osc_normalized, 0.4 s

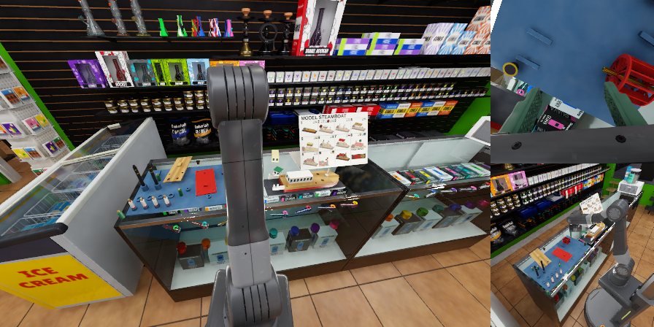R 552 63 110, 0 0 -100, 67 74 0, 72. Head 4 36. Camera -81 7 579, 81 6 -59, 7 -100 0

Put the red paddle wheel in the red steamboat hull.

[0.068, 0.048, 0.046, 0.000, 0.001, -0.132, -0.31, 0.000, 0.000]
